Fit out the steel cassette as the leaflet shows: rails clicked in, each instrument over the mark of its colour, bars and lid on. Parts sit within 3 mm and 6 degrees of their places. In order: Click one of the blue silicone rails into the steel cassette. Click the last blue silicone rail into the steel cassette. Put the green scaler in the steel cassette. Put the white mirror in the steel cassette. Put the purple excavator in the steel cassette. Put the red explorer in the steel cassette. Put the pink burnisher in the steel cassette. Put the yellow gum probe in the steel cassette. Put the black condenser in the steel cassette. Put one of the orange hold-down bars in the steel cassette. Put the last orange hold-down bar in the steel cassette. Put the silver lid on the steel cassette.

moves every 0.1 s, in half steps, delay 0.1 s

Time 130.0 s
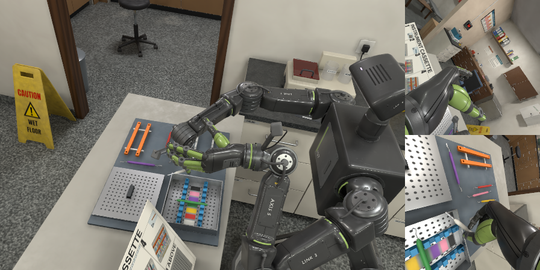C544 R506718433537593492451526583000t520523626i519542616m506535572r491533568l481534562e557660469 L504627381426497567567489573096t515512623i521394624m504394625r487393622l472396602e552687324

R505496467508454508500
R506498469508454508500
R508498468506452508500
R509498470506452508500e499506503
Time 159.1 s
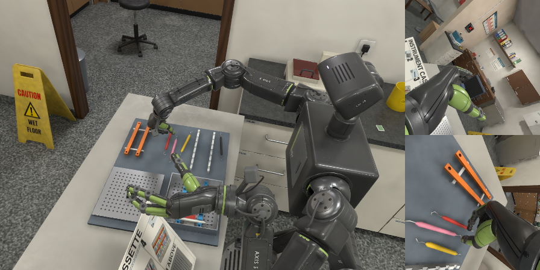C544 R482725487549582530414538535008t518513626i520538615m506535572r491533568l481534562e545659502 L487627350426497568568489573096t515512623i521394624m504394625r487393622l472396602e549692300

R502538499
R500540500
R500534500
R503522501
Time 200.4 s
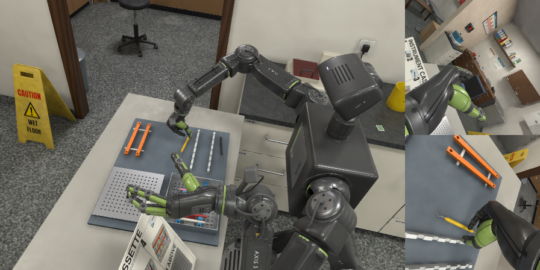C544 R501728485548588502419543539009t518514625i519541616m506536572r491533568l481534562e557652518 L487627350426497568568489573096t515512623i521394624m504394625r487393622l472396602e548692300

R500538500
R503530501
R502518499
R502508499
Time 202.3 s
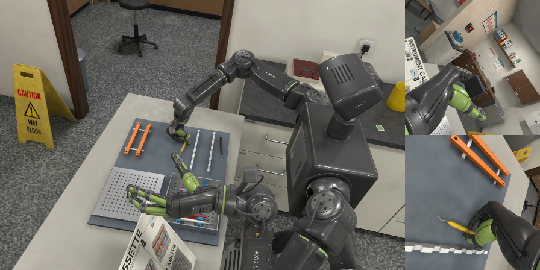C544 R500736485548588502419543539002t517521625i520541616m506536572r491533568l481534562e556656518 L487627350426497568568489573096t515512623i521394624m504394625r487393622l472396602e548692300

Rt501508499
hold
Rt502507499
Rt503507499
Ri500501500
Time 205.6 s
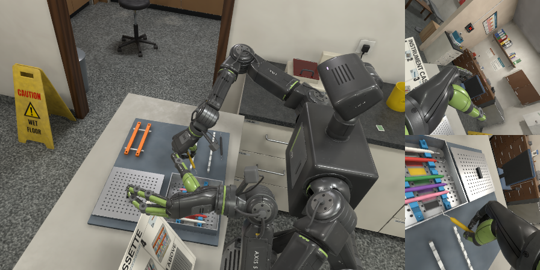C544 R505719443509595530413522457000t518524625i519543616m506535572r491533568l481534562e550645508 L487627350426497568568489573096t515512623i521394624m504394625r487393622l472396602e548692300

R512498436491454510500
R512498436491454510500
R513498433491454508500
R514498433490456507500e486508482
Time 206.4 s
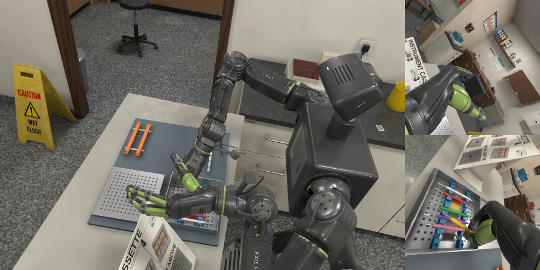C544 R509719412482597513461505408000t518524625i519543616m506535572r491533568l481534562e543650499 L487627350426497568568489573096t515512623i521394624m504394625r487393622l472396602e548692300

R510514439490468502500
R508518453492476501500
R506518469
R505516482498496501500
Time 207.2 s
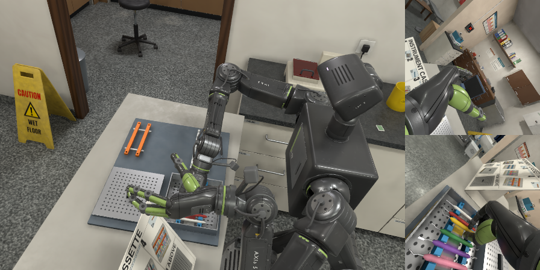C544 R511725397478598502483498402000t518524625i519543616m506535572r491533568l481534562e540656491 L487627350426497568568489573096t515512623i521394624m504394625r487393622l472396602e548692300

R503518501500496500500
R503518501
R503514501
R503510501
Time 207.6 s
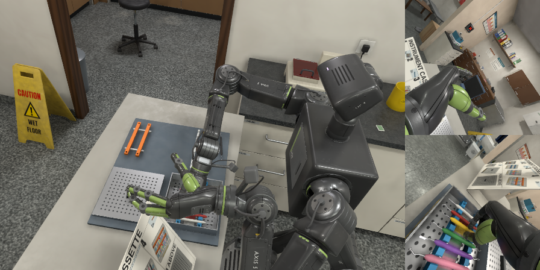C544 R511728396478598502484499401000t518524625i519543616m506535572r491533568l481534562e539658490 L487627350426497568568489573096t515512623i521394624m504394625r487393622l472396602e548692300

R503510501
R503508501
R503506501
hold
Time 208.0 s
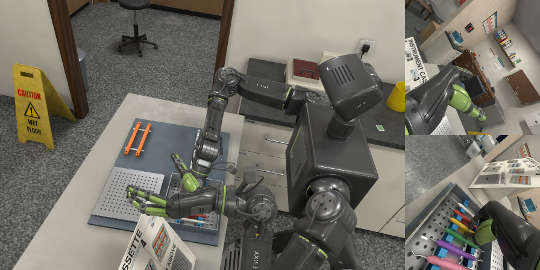C544 R511731396478598502484499401000t518524625i519543616m506535572r491533568l481534562e539660490 L487627350426497568568489573096t515512623i521394624m504394625r487393622l472396602e548692300

R503500501
hold
Rt501505499i500498499
Ri500497499
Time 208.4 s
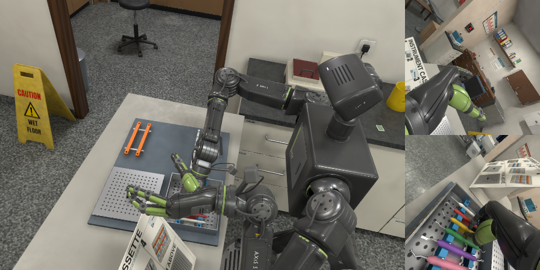C544 R511731396478598502484499401000t518524625i519543616m506535572r491533568l481534562e539660490 L487627350426497568568489573096t515512623i521394624m504394625r487393622l472396602e548692300

Rt501498500
Rt501496500
Rt501494500
Rt501494500i501497498
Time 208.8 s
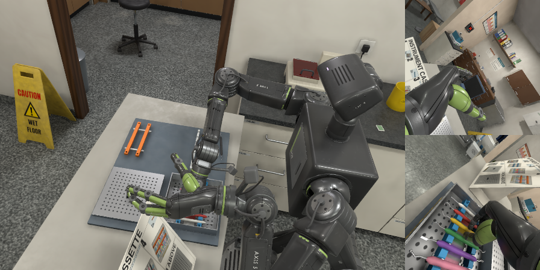C544 R511731396478598502484498401001t518523625i519542616m506535572r491533568l481534562e539660490 L487627350426497568568489573096t515512623i521394624m504394625r487393622l472396602e548692300

Rt501496500
Rt501499500
Rt501502501
Rt501504500
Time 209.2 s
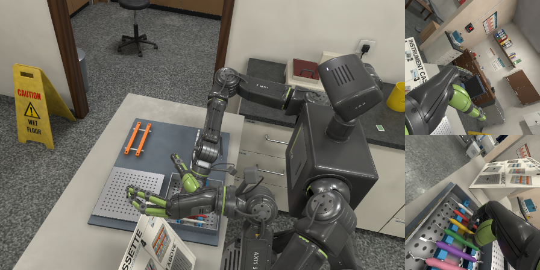C544 R511731396478598502484498401002t518522625i521541616m506535572r491533568l481534562e539660490 L487627350426497568568489573096t515512623i521394624m504394625r487393622l472396602e548692300

Rt501505500i499498498
R502500506t501504500
Rt501503500
Rt501501500
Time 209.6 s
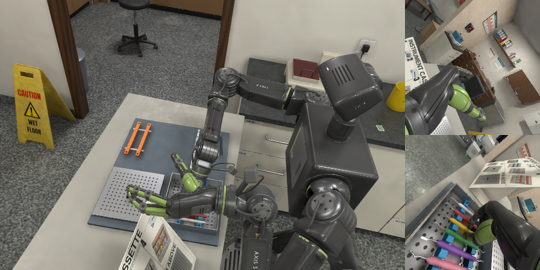C544 R511731396478598502484499401000t518524626i520542616m506535572r491533568l481534562e539660490 L487627350426497568568489573096t515512623i521394624m504394625r487393622l472396602e548692300

Rt501498500i500497499
Rt500499500
Ri500498500
hold
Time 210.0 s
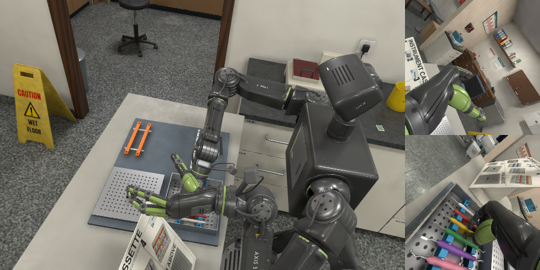C544 R511731396478598502484499401000t518523626i520542616m506535572r491533568l481534562e539660490 L487627350426497568568489573096t515512623i521394624m504394625r487393622l472396602e548692300

hold
Ri500499500
Rt500499499i500500501
Ri500501501
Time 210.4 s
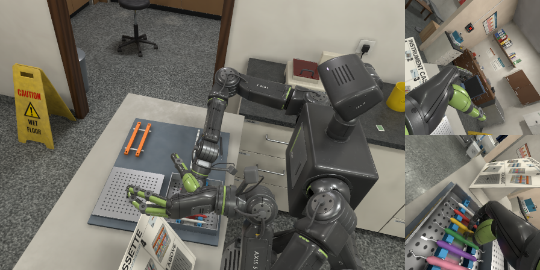C544 R511731396478598502484499401000t518523626i520542617m506535572r491533568l481534562e539660490 L487627350426497568568489573096t515512623i521394624m504394625r487393622l472396602e548692300

Rt501499499i501502501
Rt501500500i501503502
Rt501501500i501503501
Rt501504500
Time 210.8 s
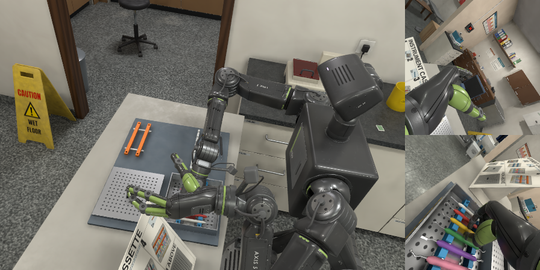C544 R511731396478598502484499401001t519524625i521544619m506535572r491533568l481534562e539660490 L487627350426497568568489573096t515512623i521394624m504394625r487393622l472396602e548692300

Rt501505500
Ri499498499
Rt501500500i500501501
Rt500496501
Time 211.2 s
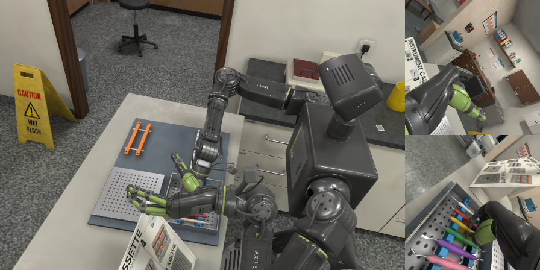C544 R511731397478598502484499401000t519526625i521545618m506535572r491533568l481534562e539660490 L487627350426497568568489573096t515512623i521394624m504394625r487393622l472396602e548692300

Rt500493500
Rt500490500i501502501
Rt500490500
hold
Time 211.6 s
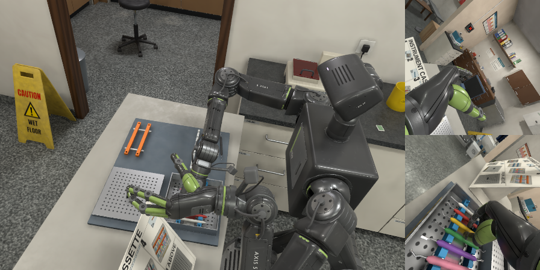C544 R511731396478598502484499401002t519523625i521546619m506535572r491533568l481534562e539660490 L487627350426497568568489573096t515512623i521394624m504394625r487393622l472396602e548692300

Rt501493501
Ri500503502
Ri500504502
Rt500493500i500505502
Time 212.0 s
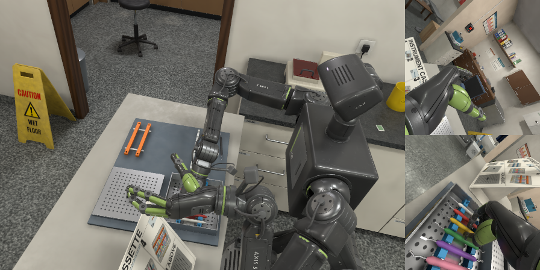C544 R511731396478598502484498401002t519523625i521546619m506535572r491533568l481534562e539660490 L487627350426497568568489573096t515512623i521394624m504394625r487393622l472396602e548692300

Ri500505502
Rt501494500i501504502
hold
hold
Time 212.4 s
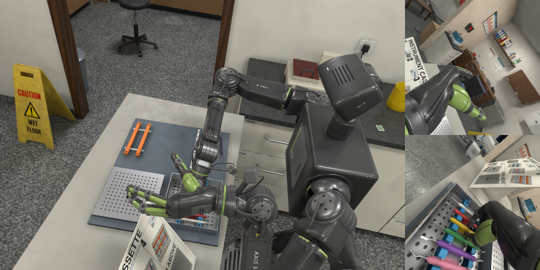C544 R511731396478598502484498401002t519524624i521546619m506535572r491533568l481534562e539660490 L487627350426497568568489573096t515512623i521394624m504394625r487393622l472396602e548692300

Rt501493501
hold
Ri501503502
R503500501t501494501
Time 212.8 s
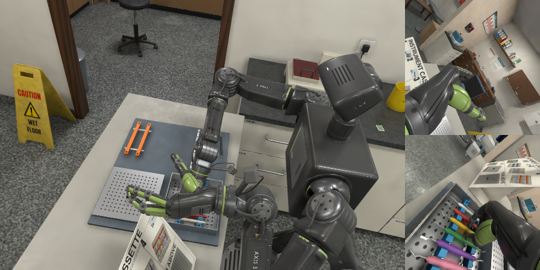C544 R510731396478598502484498401002t519523625i521546619m506535572r491533568l481534562e539660490 L487627350426497568568489573096t515512623i521394624m504394625r487393622l472396602e548692300

R504498500
R504498500i500504502
R504496498t501495500i500505502
hold
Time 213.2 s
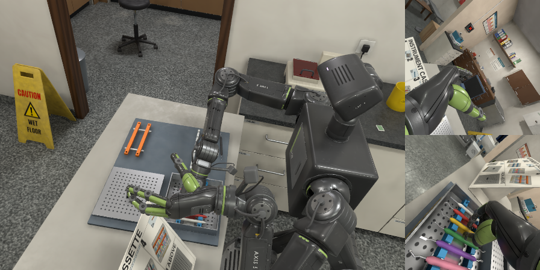C544 R511731396478598502484499401003t519523625i521546620m506535572r491533568l481534562e539660490 L487627350426497568568489573096t515512623i521394624m504394625r487393622l472396602e548692300

R503494501
R503494501t501496500
R503492501t501495501i501504502
R503490501t500495501i501503502
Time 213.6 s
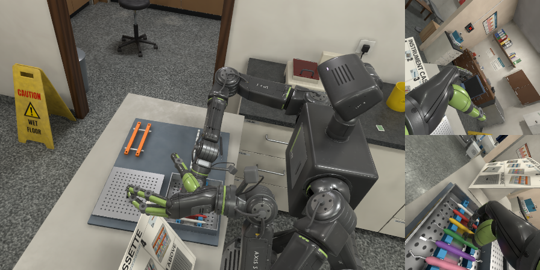C544 R511730396478598502484499401005t520522625i521547620m506535572r491533568l481534562e539659490 L487627350426497568568489573096t515512623i521394624m504394625r487393622l472396602e548692300

R503488501i501502501
R502488504t499496500i500499500
R502484504t499496500i500498499
R503478501t498498500i499498499e501484502
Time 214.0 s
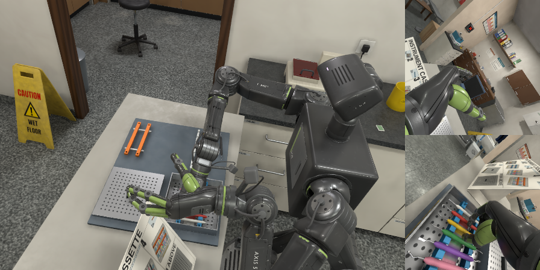C544 R511728396478598502484499401010t519517625i522549621m506535572r491533568l481534562e539658490 L487627350426497568568489573096t515512623i521394624m504394625r487393622l472396602e548692300

R503474501t497499500e501478497
R503474501i499499500
R503482501
hold
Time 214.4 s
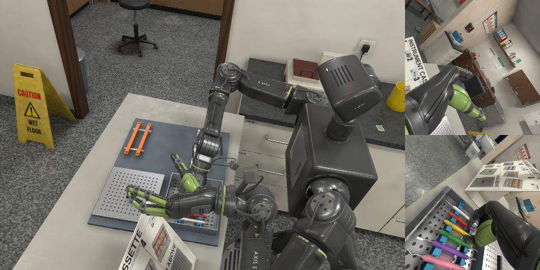C544 R511723396478598502484499401010t516516625i521548621m506535572r491533568l481534562e540654490 L487627350426497568568489573096t515512623i521394624m504394625r487393622l472396602e547692300

hold
hold
hold
R503492497499498487500 Le511500500
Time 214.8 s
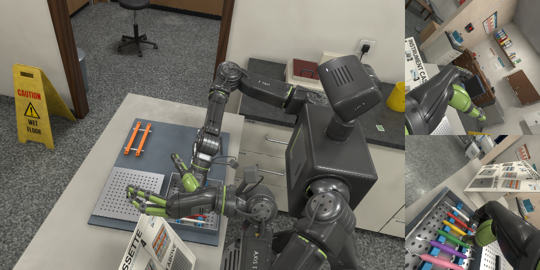C544 R511723396478598502484499401010t516516625i521547621m506535572r491533568l481534562e540654490 L487627350426497568568489573096t515512623i521394624m504394625r487393622l472396602e547692300

R503486492498498475500
R502484490497498473500
R505490491498496475500
R502488495497498484500
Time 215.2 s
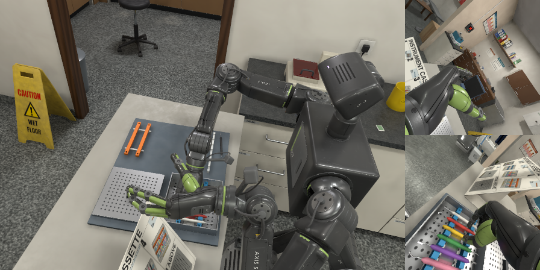C544 R511720394497600501486500401010t516516625i521547621m506535572r491533568l481534562e538656488 L487627350426497568568489573096t515512623i521394624m504394625r487393622l472396602e549692300

hold
hold
Rt499506499i498514504m500506501r500505496l499504497
Rt499495499i496533505r499507498
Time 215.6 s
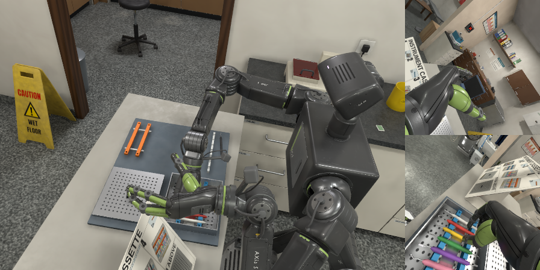C544 R512720393500600500486500401011t516517625i520551622m506537572r491535567l480535561e538656488 L487627350426497568568489573096t515512623i521394624m504394625r487393622l472396602e549692300

Rt499483500i495542504m500505501
Rt500475500i496538500m500503502l500501500
Rt500480499i498523498l500501501
Rt500489498
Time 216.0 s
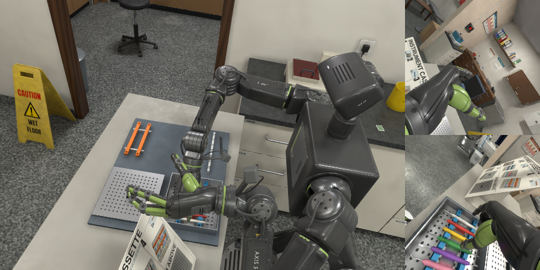C544 R511720393500600500486500401061t515495625i515599625m506543574r490540566l479538559e538656488 L487627350426497568568489573096t515512623i521394624m504394625r487393622l472396602e549692300

Rt500493498i500507498
hold
hold
hold
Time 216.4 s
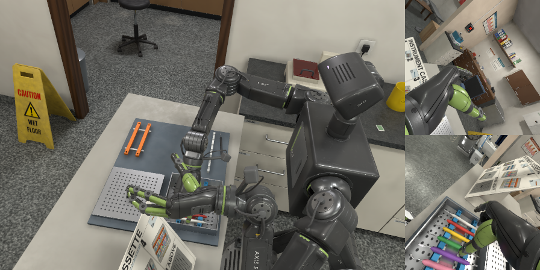C544 R511720393500600500486500401072t515488623i515606624m506543574r490540566l479539560e538656488 L487627350426497568568489573096t515512623i521394624m504394625r487393622l472396602e549692300

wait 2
R503500503t500508502i500492502
R503502503500498500500t500517502i500482502
R504502500t500515501
R504502500t500510500i500489500
R504502500t500508500i500489500
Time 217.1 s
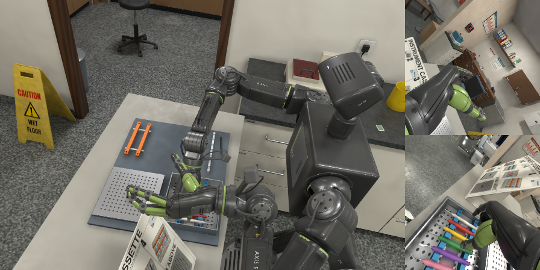C544 R512721393500600500487500401046t515505625i515588626m506543574r490540566l479539560e538657488 L487627350426497568568489573096t515512623i521394624m504394625r487393622l472396602e549692300

R504502500t500511500i500489500
R504502500t500510500i500489500
R503504501t500508500i500488500
R503514501t500508500i500487500
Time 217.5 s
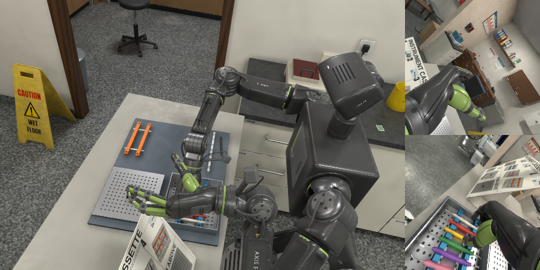C544 R512722393500600500487500401027t515516625i515573626m506543574r490540566l479539560e538658487 L487627350426497568568489573096t515512623i521394624m504394625r487393622l472396602e549692300

R503526503t500509500i500487500e498512496
R503530503t500511500i500494500e498512494
R503528501t500512499i500495499
R503522501t500504499i501494499m500500499l500500499
